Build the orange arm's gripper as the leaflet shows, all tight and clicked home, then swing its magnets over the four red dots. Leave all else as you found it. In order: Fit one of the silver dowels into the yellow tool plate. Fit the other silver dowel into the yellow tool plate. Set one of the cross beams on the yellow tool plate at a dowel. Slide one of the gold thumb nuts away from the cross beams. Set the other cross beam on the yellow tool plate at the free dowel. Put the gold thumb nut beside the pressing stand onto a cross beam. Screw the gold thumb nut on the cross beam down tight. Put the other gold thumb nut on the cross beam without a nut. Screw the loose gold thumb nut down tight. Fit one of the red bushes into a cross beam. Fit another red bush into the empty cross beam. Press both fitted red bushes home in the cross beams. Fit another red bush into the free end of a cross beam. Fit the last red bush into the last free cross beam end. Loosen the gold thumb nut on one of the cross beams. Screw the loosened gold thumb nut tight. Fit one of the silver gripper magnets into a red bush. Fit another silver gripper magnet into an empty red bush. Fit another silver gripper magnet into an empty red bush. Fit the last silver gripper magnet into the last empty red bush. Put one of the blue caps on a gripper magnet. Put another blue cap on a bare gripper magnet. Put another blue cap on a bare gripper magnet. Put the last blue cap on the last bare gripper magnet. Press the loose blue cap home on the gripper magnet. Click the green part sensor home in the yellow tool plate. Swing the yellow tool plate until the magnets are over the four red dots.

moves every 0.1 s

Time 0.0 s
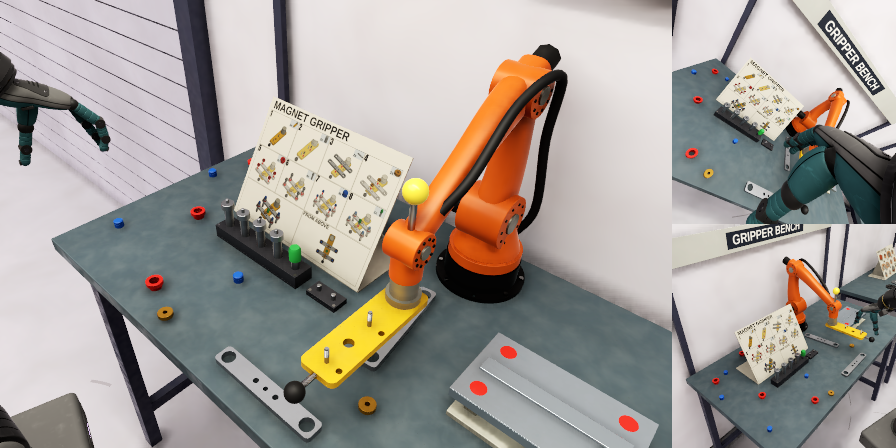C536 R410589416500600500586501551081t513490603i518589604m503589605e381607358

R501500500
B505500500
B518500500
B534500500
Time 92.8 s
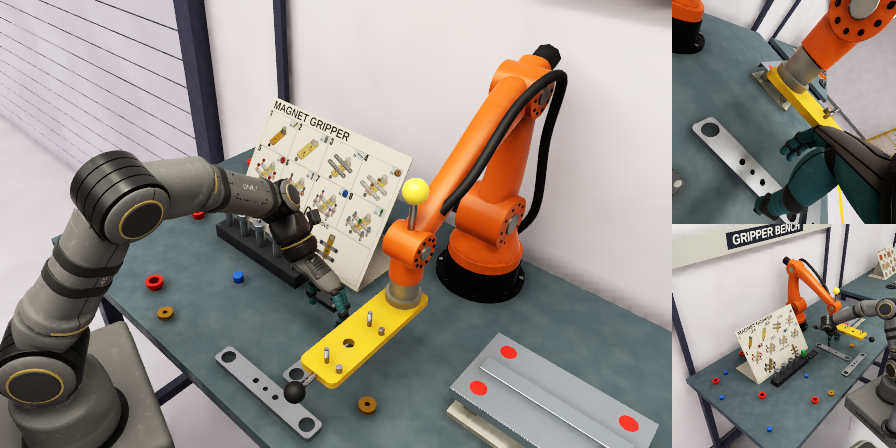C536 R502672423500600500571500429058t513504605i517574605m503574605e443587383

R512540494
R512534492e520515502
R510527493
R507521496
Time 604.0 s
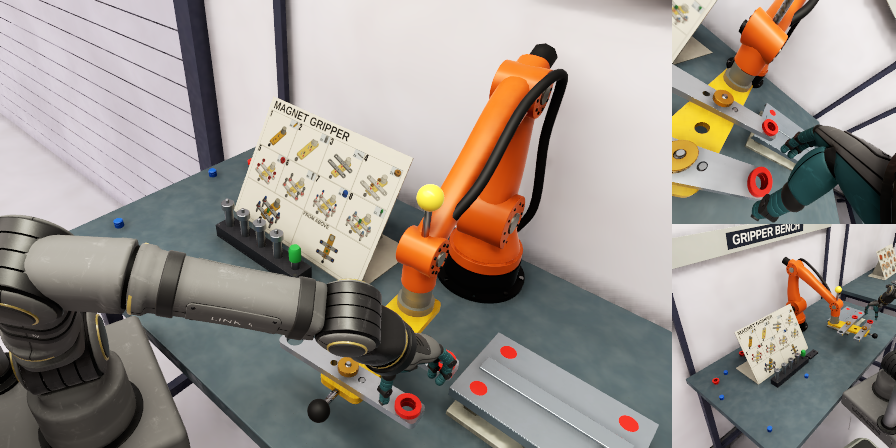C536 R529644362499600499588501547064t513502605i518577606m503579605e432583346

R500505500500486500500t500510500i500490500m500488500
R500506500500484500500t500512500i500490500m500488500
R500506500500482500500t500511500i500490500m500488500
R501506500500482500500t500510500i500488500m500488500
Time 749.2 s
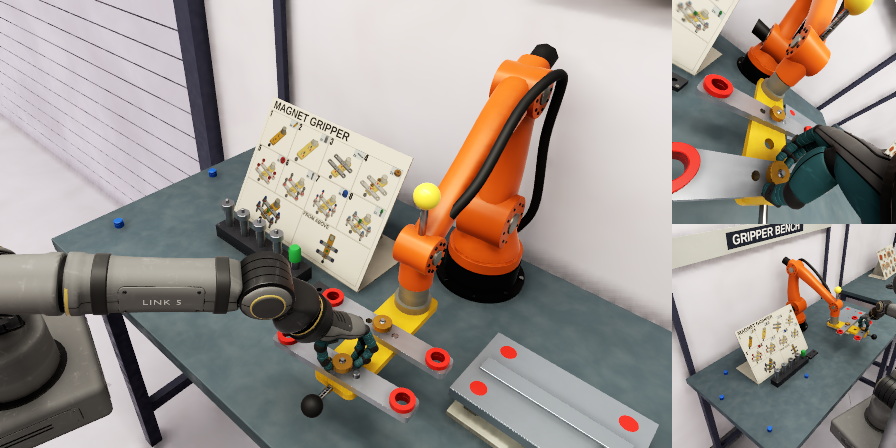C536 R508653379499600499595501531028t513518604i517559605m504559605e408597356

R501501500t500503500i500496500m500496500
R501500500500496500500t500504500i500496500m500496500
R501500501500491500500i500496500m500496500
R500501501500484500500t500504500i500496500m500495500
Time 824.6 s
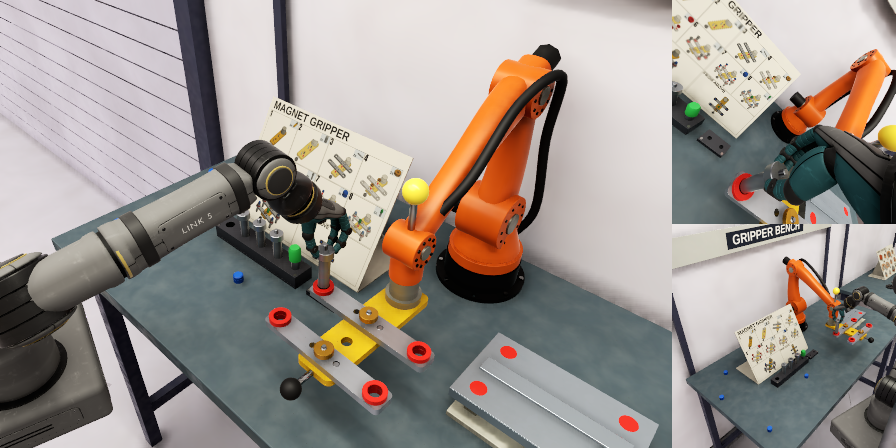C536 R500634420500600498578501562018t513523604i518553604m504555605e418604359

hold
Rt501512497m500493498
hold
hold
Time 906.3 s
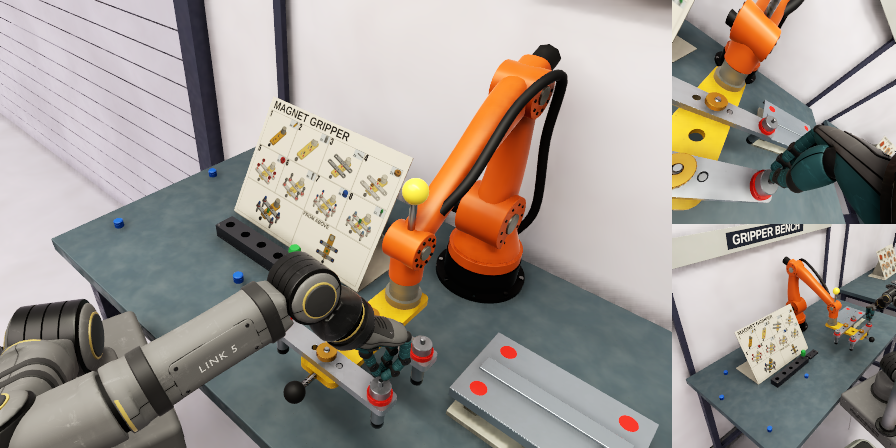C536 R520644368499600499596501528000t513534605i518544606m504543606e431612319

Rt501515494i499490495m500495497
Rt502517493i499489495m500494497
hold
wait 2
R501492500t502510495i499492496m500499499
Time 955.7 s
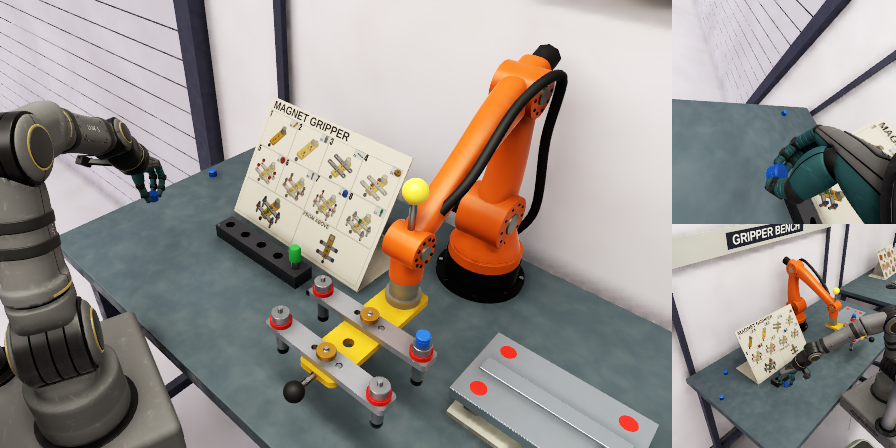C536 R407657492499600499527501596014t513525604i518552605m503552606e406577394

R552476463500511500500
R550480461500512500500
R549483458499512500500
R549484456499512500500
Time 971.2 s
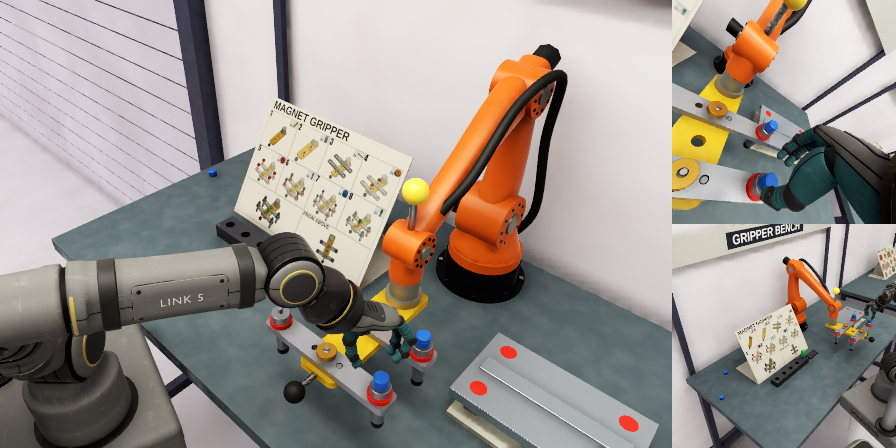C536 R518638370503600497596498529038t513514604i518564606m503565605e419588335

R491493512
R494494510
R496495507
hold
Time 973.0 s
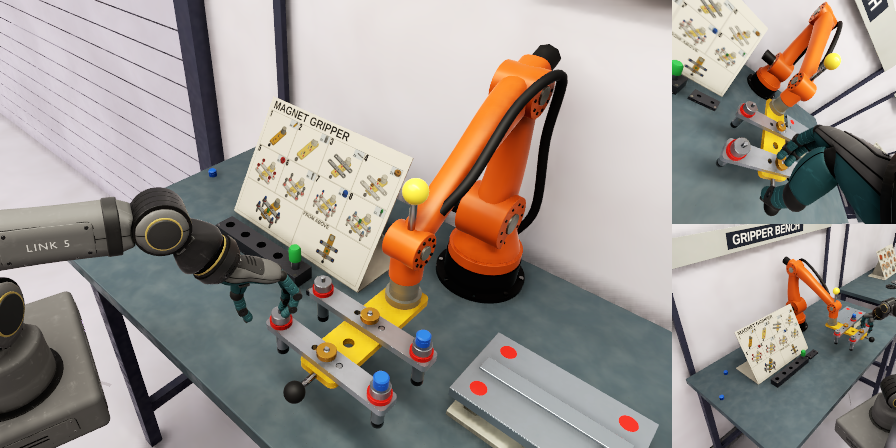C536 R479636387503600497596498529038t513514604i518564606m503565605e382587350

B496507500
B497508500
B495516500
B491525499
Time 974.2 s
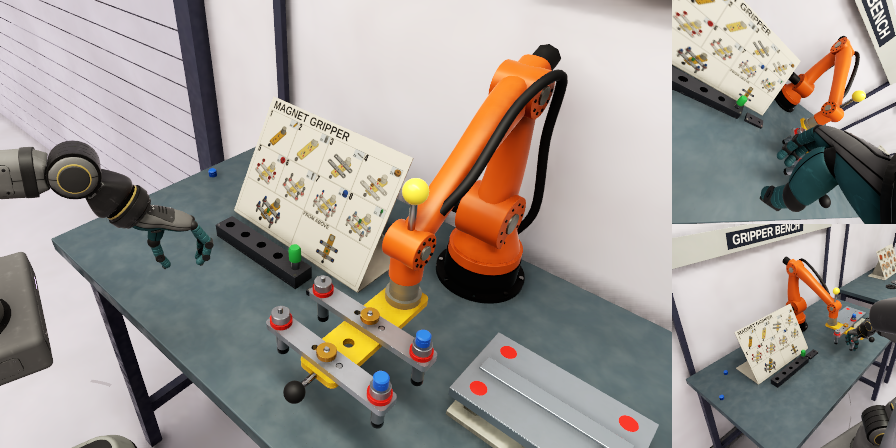C536 R441636417503600497596498528038t513514604i518564606m503565605e345587379

B475572498
B475572498
B475572498
B475570498
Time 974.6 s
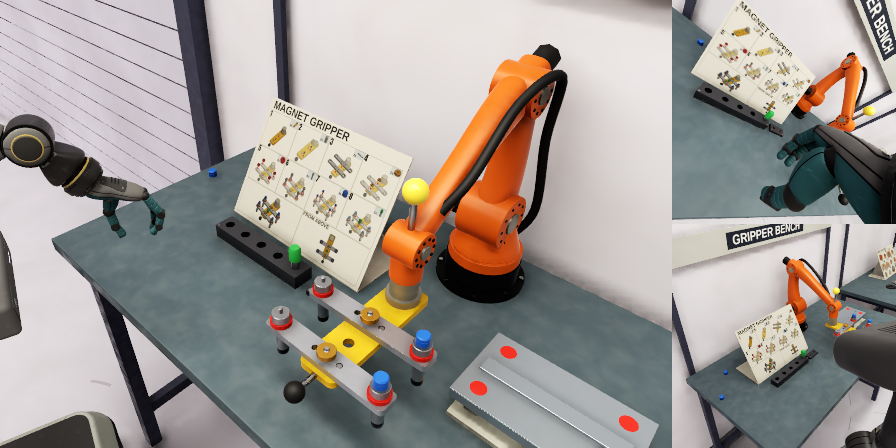C536 R420636434503600497596498528038t513514604i518564606m503565605e321587399

B475568498
B476565498
B478561498
B481555498
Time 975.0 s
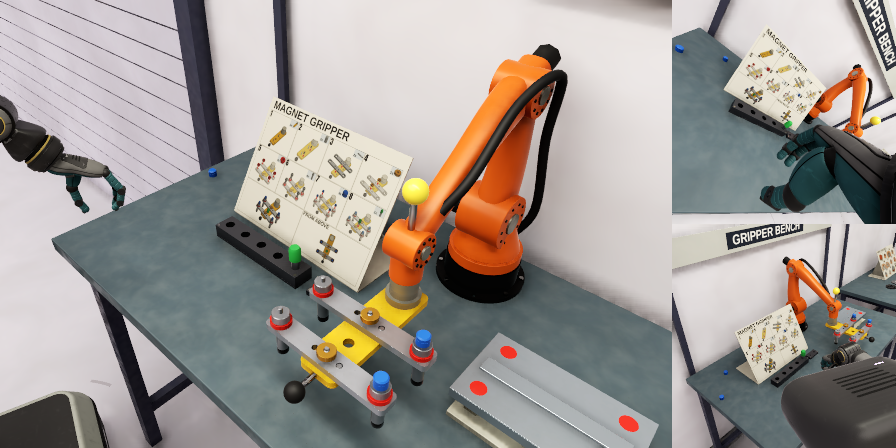C536 R398636451503600497596498527038t513514604i518564606m503565605e299587417

B483549499
B485543499
B487536499
B490528499
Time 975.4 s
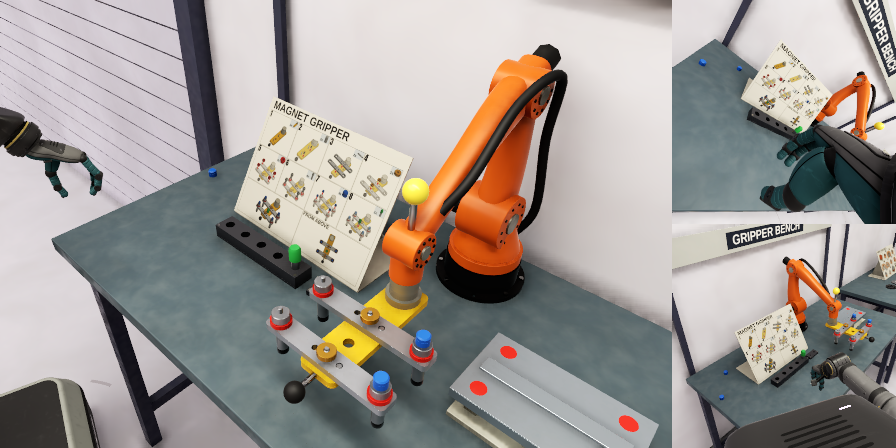C536 R384636463503600497596498527038t513514604i518564606m503565605e284587429

B493519499
B496511500
B500506497
B504510488
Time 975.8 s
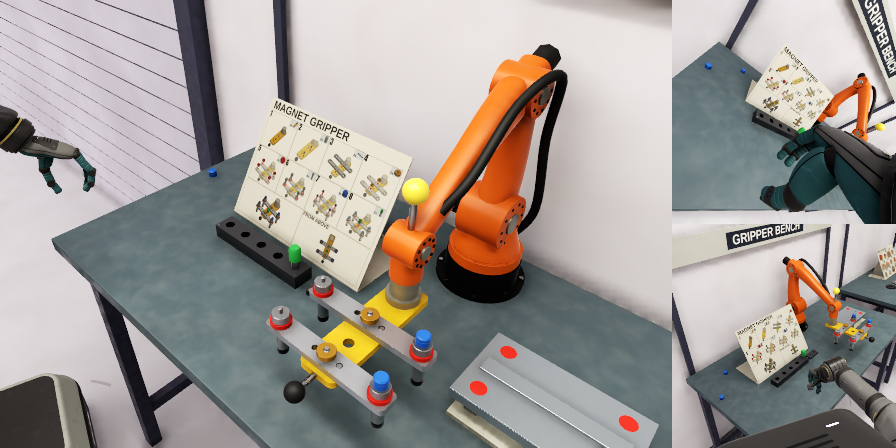C536 R379636466503600497596498526038t513514604i518564606m503565605e280587433

B509521474
B514534460
B520544447
B524552436
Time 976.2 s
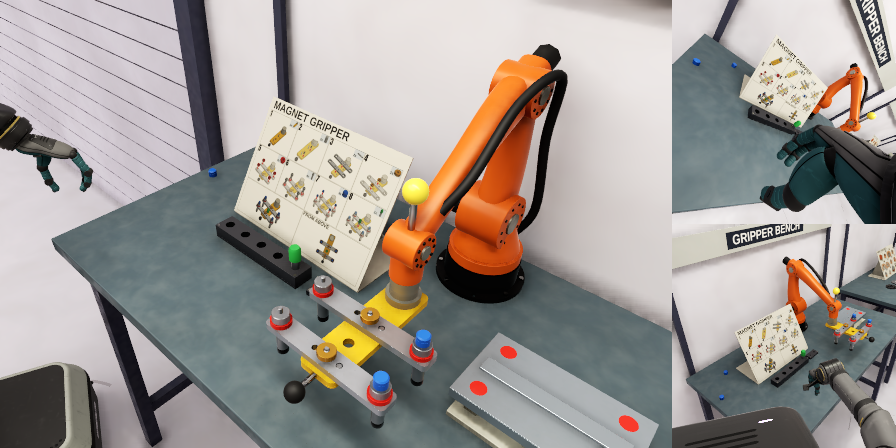C536 R377636468503600497599498514038t513514604i518564606m503565605e275587444

B528558428
B529562424
B529562423
B528560426
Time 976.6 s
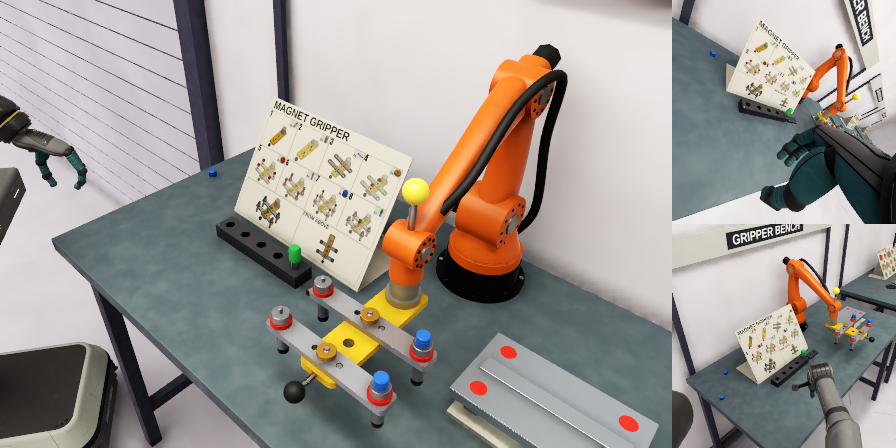C536 R374636471502600496600498493038t513514604i518564606m503565605e270587468

B526555433
B522547442
B517537454
B511526468
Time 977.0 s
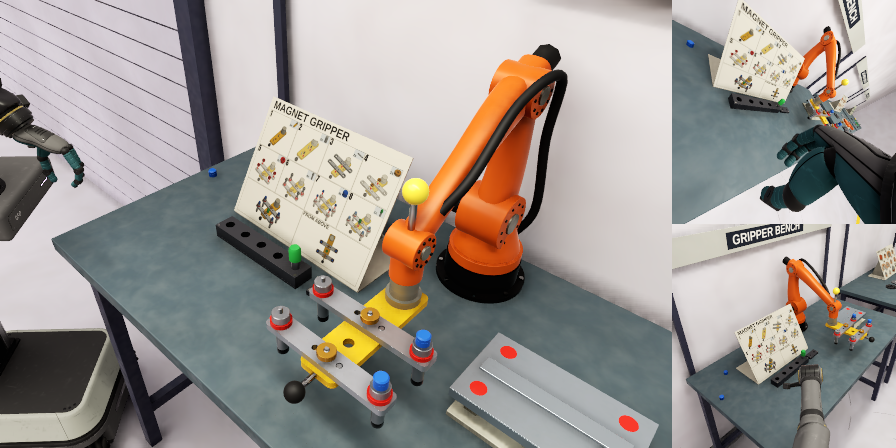C536 R373636473501600496598498479038t513514604i518564606m503565605e269587488

B505514484
hold
hold
hold
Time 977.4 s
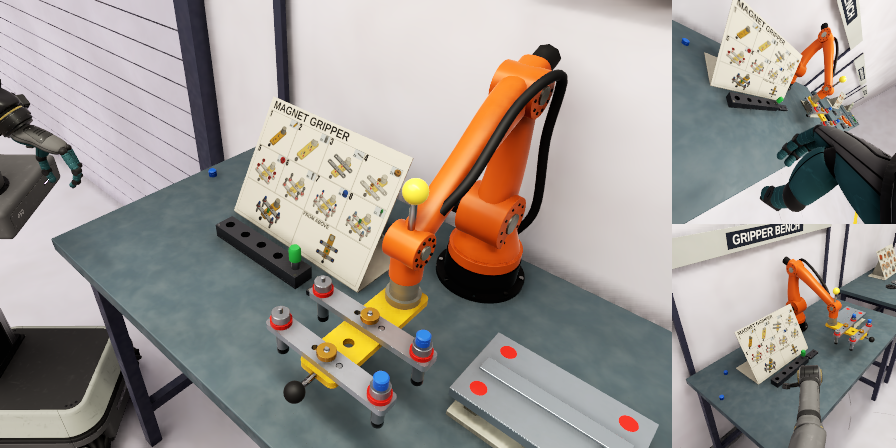C536 R373636473501600496597498477038t513514604i518564606m503565605e269587492

hold
hold
hold
R504502507500499500500
R507504515500498500500
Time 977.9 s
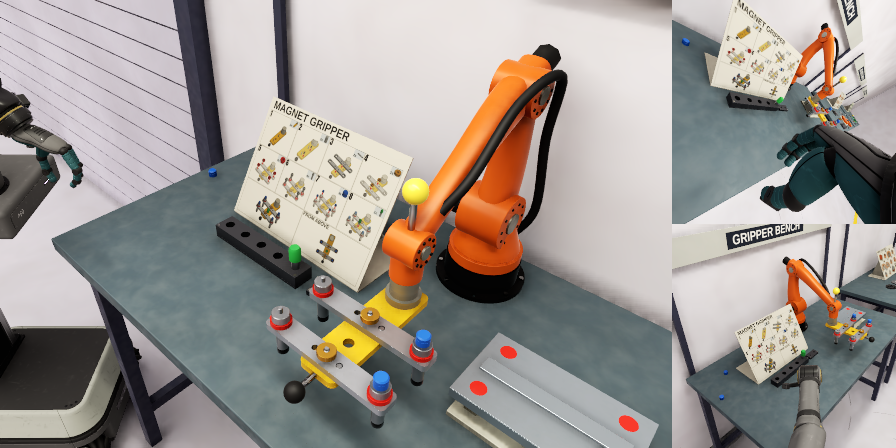C536 R373636474501600496597498477038t513514604i518564606m503565605e270587492

R512508528500496500500
R517511537501495501500
R521513546501494501500
R523515552501493501500
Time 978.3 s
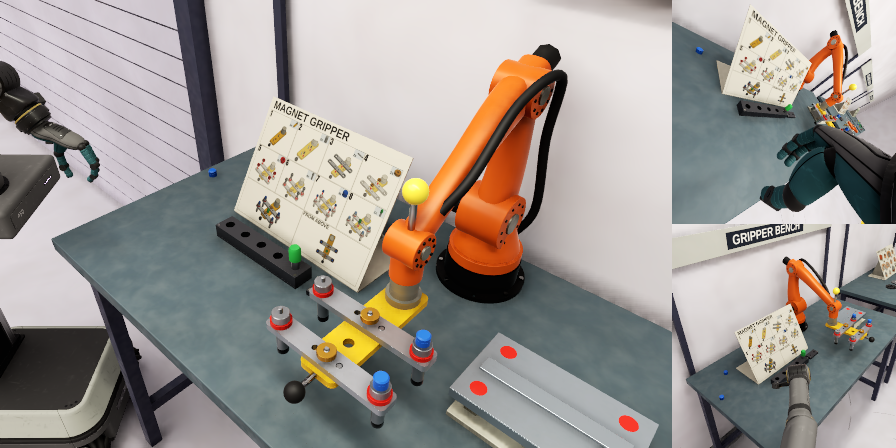C536 R378639485501600497598499482038t513514604i518564606m503565605e274584494

R524516554501493500500e525491511
R524517554501492500500
R524517553501492500500
R524517553501492500500
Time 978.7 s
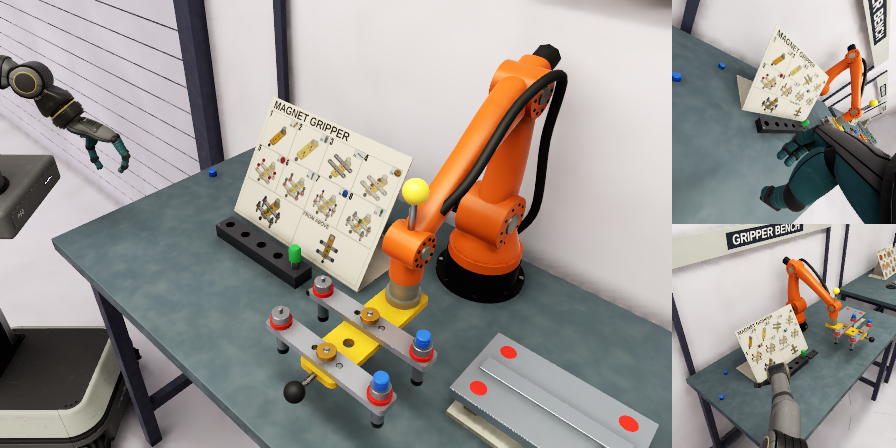C536 R385645503500600498600500490038t513514604i518564606m503565605e283581499

R524518554501492500500
R525519554501493500500e535496517
R524518554501493500500
R522517554501493500500
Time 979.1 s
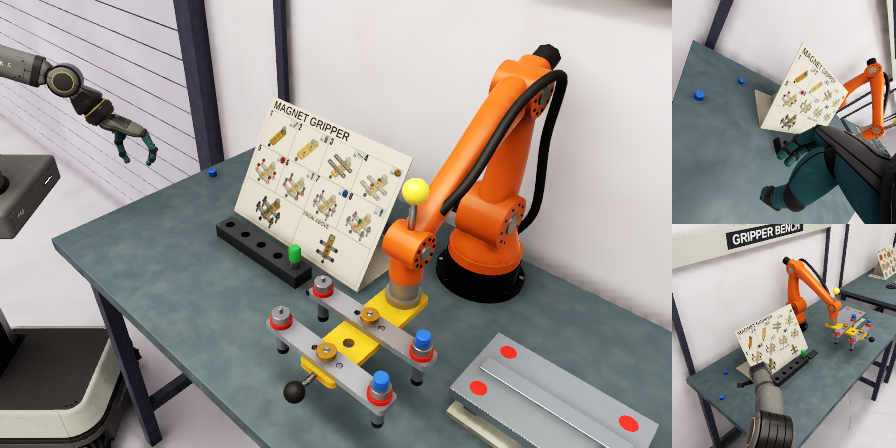C536 R393651521500600499600500499038t513514604i518564606m503565605e294580504

R521518555501492500500
R522520555501492500500
R524523553500493500500
R525526549500493500500
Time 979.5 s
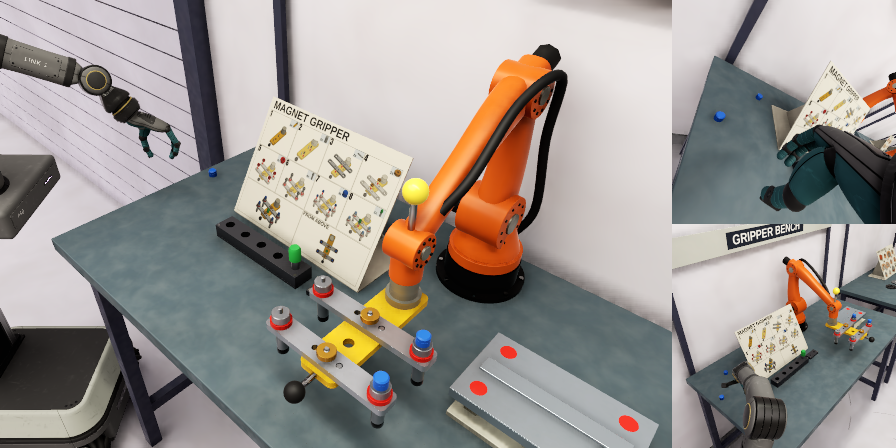C536 R399657537499600499600501506038t513514604i518564606m503565605e306582508

R526528548500494500500
R527529549500493499500e548527504
R528530549500493499500e550536501
R529531547500494499500e551545498
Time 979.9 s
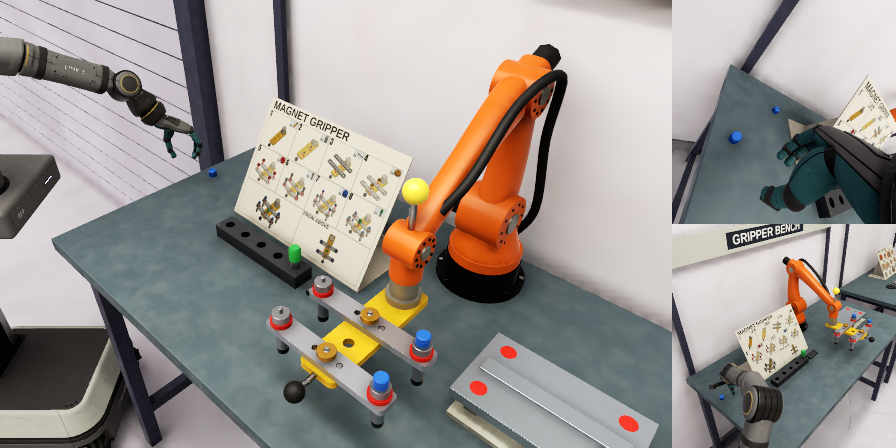C536 R409667555499600499599501515038t513514604i518564606m503565605e322590510

R530531544501494499500e549550501
R529531541501495499500e544551506
R521531531501496499500e533543506
R512530520
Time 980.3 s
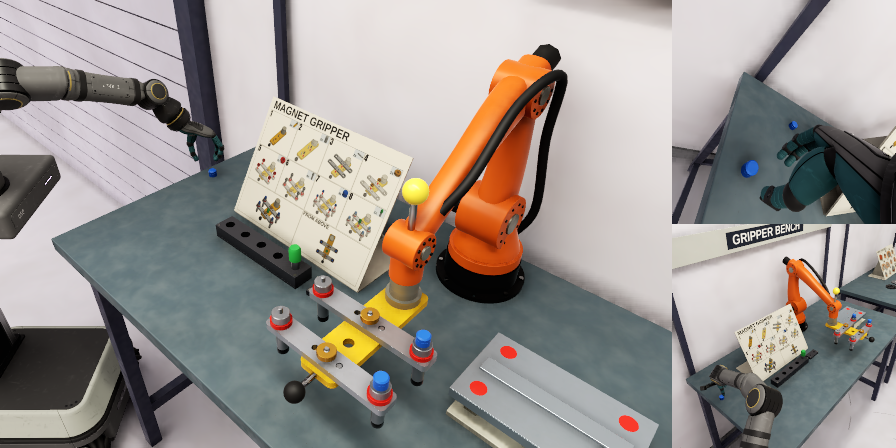C536 R417676568499600499598501521038t513514604i518564606m503565605e337606511

R505525509
R502518503500499500500e508515499
R501511501
hold
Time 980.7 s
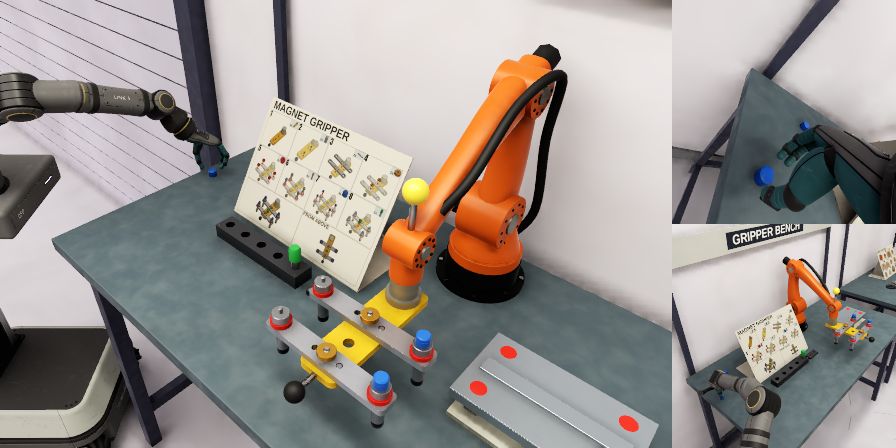C536 R419685572499600499597501522038t513514604i518564606m503565605e341612512

hold
R500499499
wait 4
R500499499
hold
hold
R499501500
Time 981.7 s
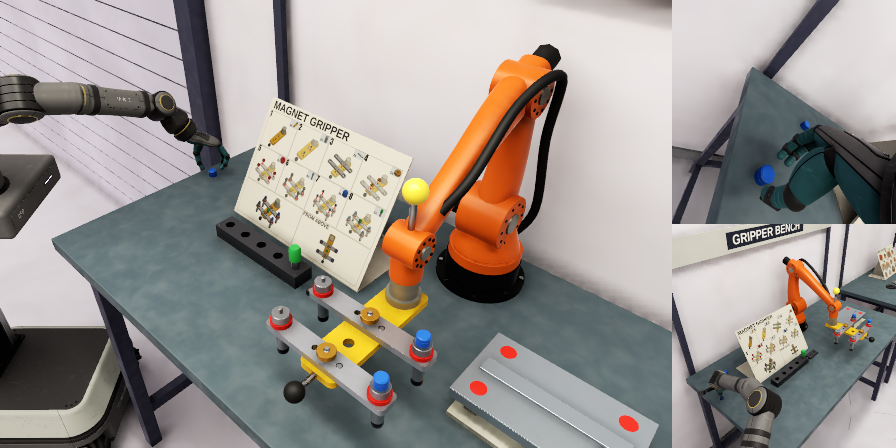C536 R419685572499600499597501522038t513514604i518564606m503565605e341613511

R500504501
R500507503
R501510503
R500510503
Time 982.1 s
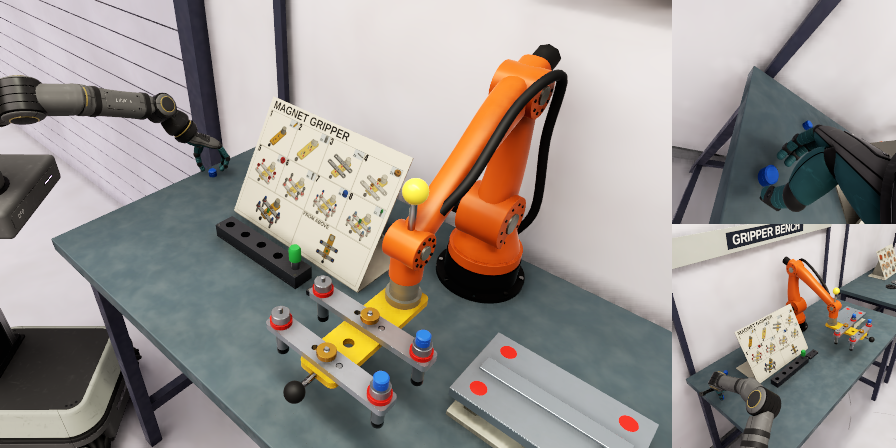C536 R419687572499600499597501522038t513514604i518564606m503565605e342613512

R500509501
R500506500
R500504500
hold
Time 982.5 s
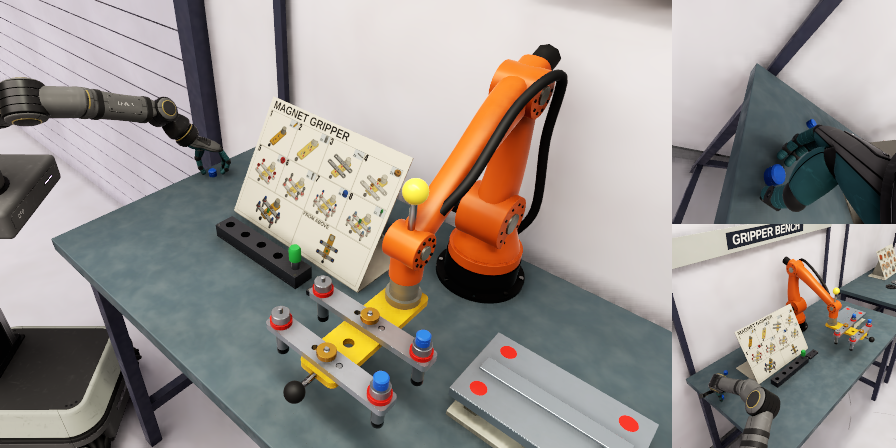C536 R419690573499600499597501522038t513514604i518564606m503565605e342615513

hold
hold
Rt500504500i500496499m500498500
Rt500506500i500494499m500496500
hold
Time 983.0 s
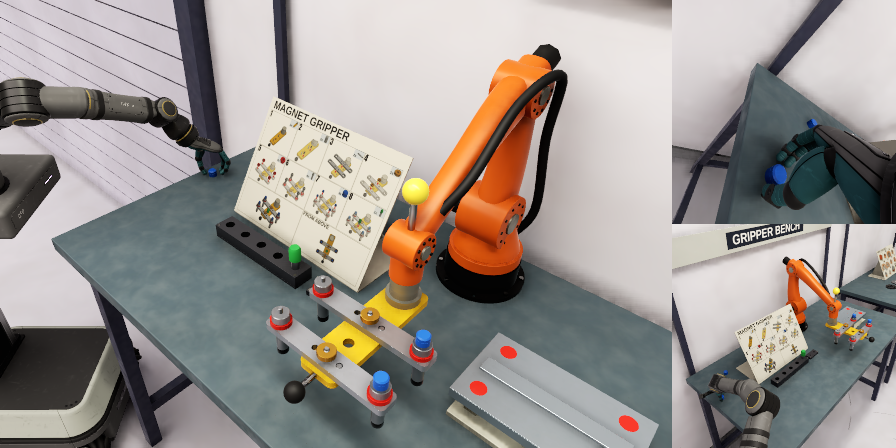C536 R419690573499600499597501522033t513517604i518561605m503564605e342615513

Rt500504500i500496500m500496500
Rt500503500i500497500m500496500
Rt500503500i500497500m500496500
Rt500503500i500497500m500496500
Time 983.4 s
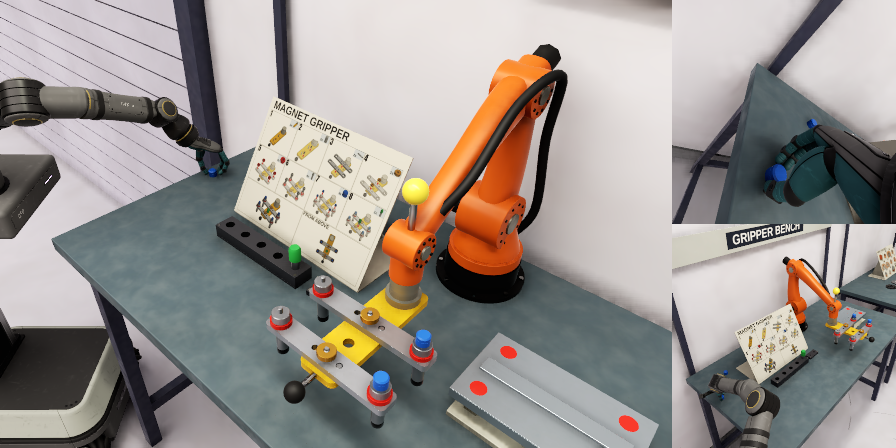C536 R419690573499600499597501522024t513521604i518557605m503559605e342615513

Rt500504500i500497500m500496500
Rt500504500i500497500m500496500
Rt500504500i500497500m500496500
Rt500499500i500501500m500496500
Rt500501500i499500500m501500500
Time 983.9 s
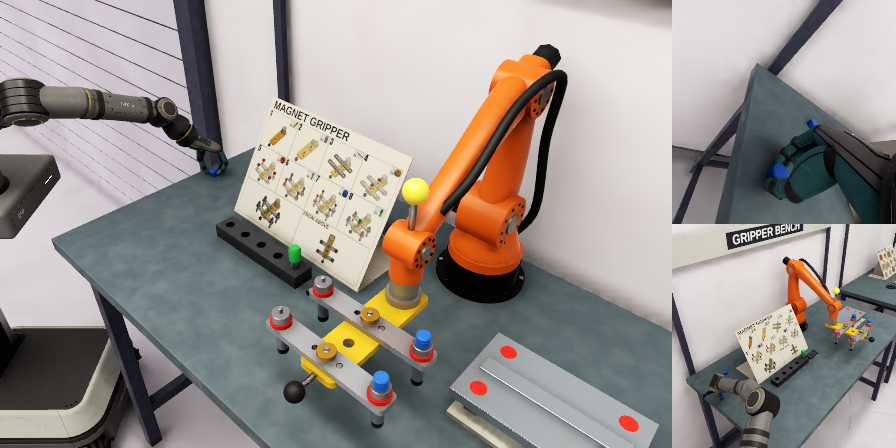C536 R419690573499600499597501522017t513524605i518554605m503554605e342615513

Rt500506498i500498499m501500499
Rt500508498i500496499
Rt500504499i500498500
Rt500504499i500498500m500498500
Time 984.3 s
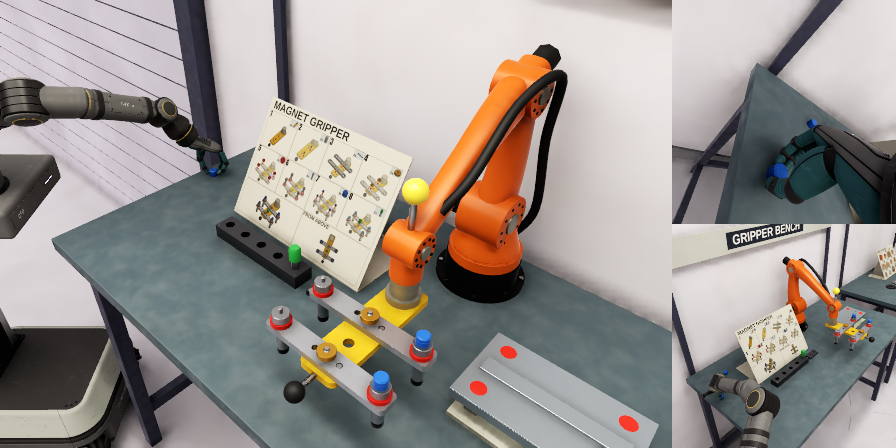C536 R419690573499600499597501522017t513525604i518554605m504555605e342615513

Ri499497499
Rt501505499i500496499
Rt501506499m500497499
Ri500496499
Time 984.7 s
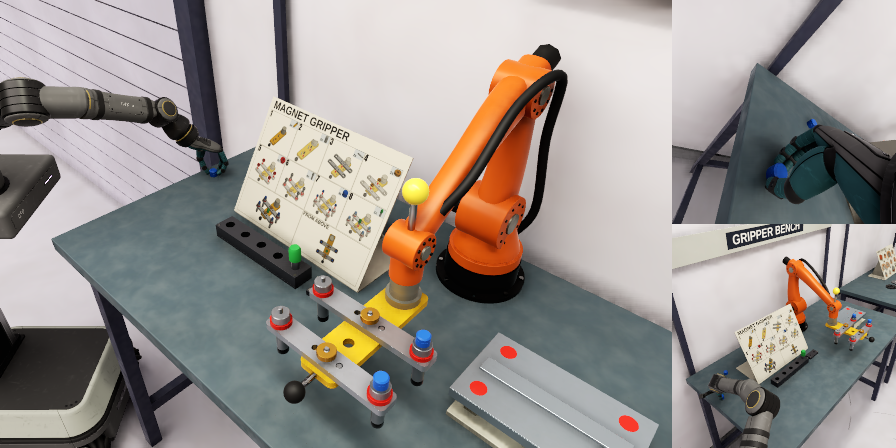C536 R419690573499600499597501522016t513525604i518554605m504555605e342615513

hold
R499495499t501507498i499495499m500497499
R499487498
R498475496
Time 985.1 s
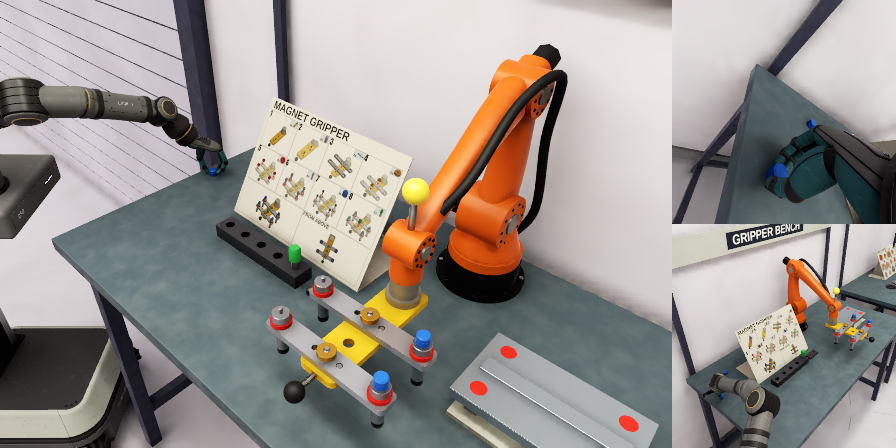C536 R419690573499600499597501522016t513526604i518554605m504554605e342614513

R497463494
R492456487500501499500m500497499
R486455476500502500500t500507498
R479457465500504500500t500508498
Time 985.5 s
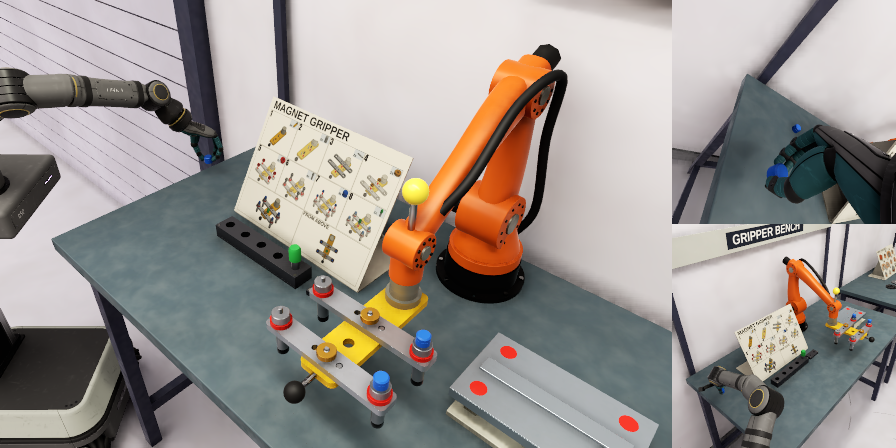C536 R417676569500600499598500521015t514526604i517553605m503554605e337607509

R474459458500505500500i500495498m500496499
R472461455500505500500
R474462454500504501500
R475463452500504501500
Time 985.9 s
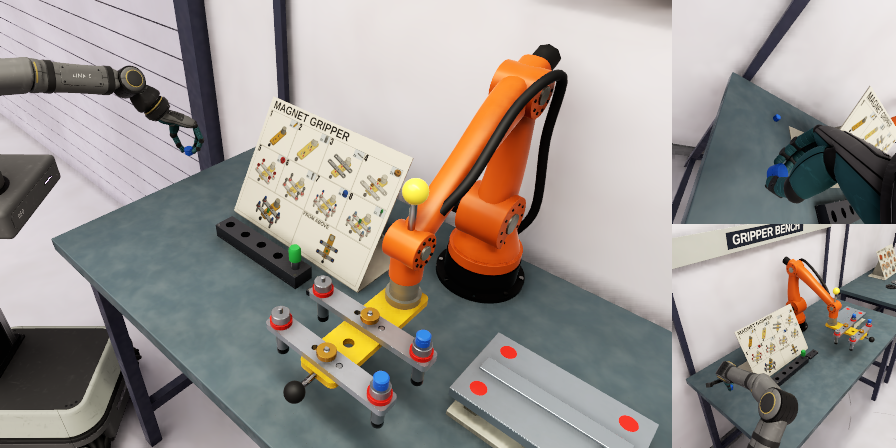C536 R408663555500600500599500516014t513526604i518553605m503554605e324597499

R476463450500504501500
R475466448500505501500
R476471446500505501500
R477477444500505501500e458498476
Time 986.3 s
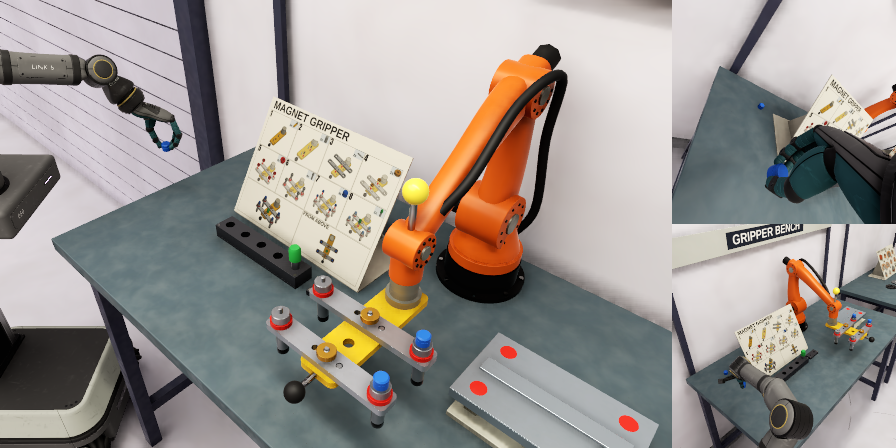C536 R401651538500600500599500511014t513526604i518552605m503553605e309592491

R478481442500506501500
R479482441500506500500
R479483442499506500500e462509479
R480482442500505500500
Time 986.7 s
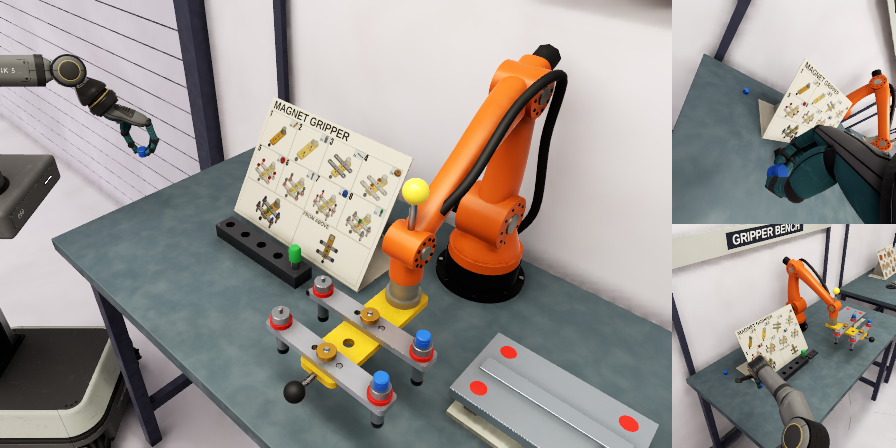C536 R393645519500600500600500505014t513526604i518552604m503553605e296592484

R481481442500505501500
R482479440500505501500
R481479440500505501500
R482480444499505500500e476511489
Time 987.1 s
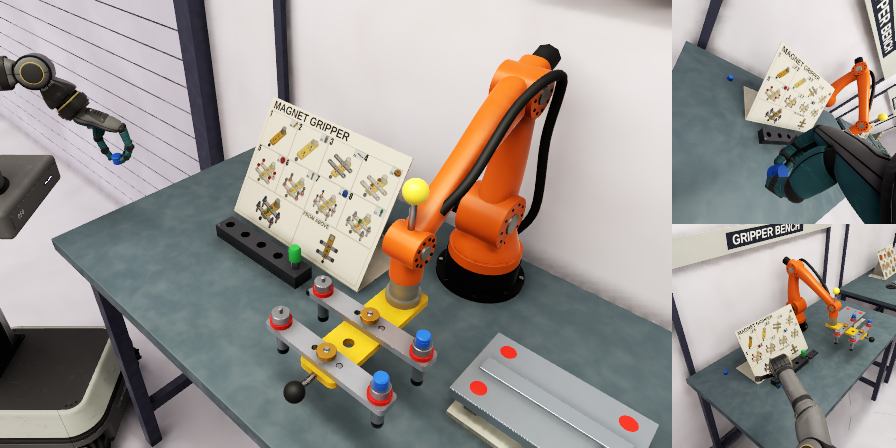C536 R388639502500600500600500500014t513526604i518552604m503553605e285597479

R484483452499504500500
R488487462499504500500
R491492472
R495496482
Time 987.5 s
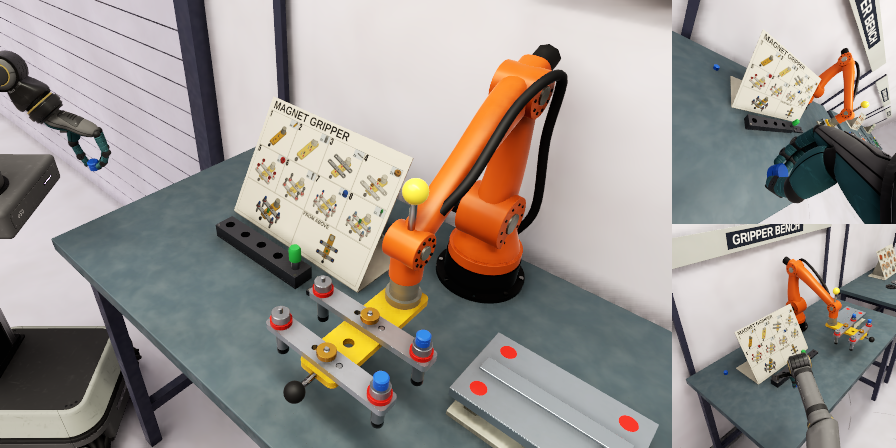C536 R382634485500600499600500494014t513526604i518552604m503553605e279599476

hold
hold
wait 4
R501500501
hold
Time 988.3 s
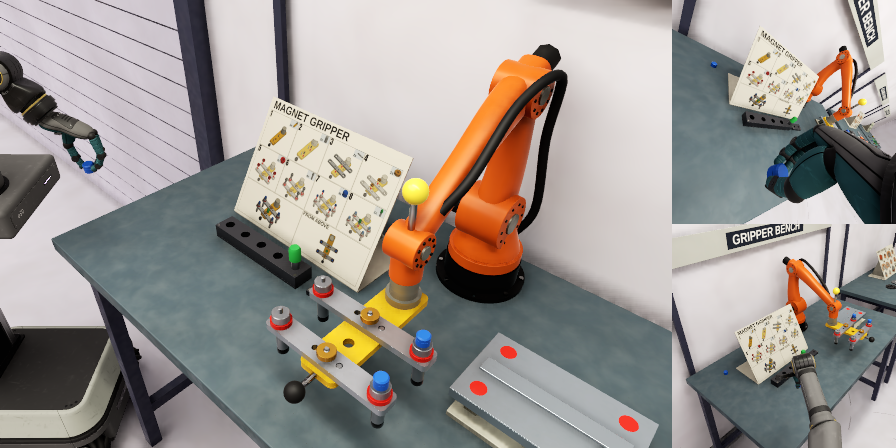C536 R382633483500600499600500494014t513526604i518552604m503553605e279600476

hold
B499497503
B496489513
B492477527
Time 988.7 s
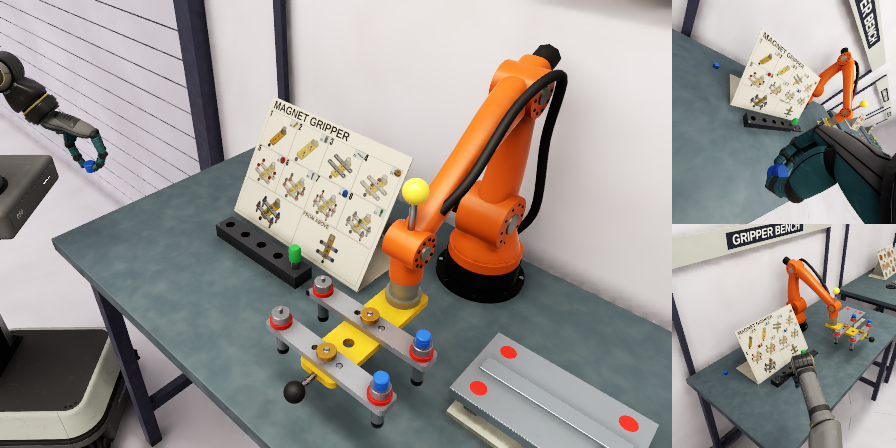C536 R382633484500600499600500496014t513526604i518552604m503553605e279600475

B488464542
B485453555
B482444565
Rt499508498i500497499m501496498 B481438571
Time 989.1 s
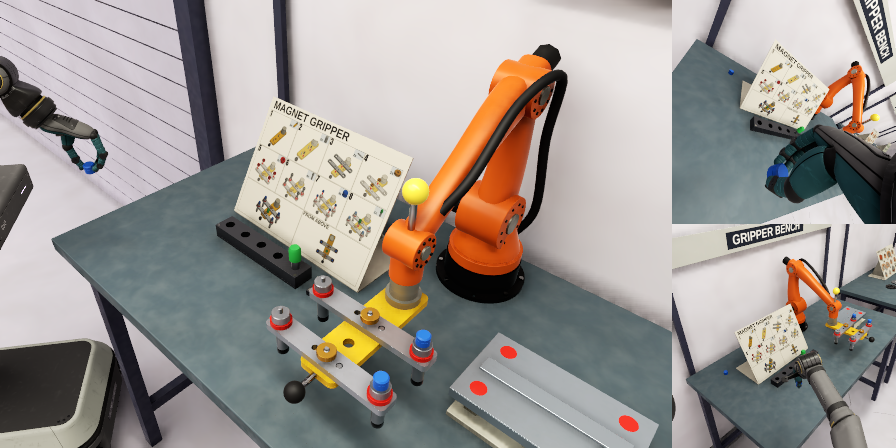C536 R382633482500600499599500512014t513526604i518552604m503553605e281600459

B480435575
B481434576
Rt499505499i500498500m500497499 B481437573
B483443566
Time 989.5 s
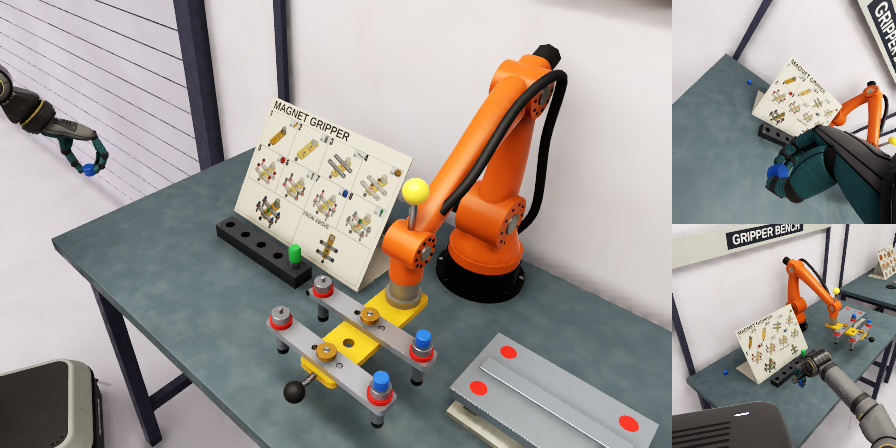C536 R383633480500600499595500530014t513526604i518553605m504554605e289600437

B485452556
B488462544
B491474531
B495487516
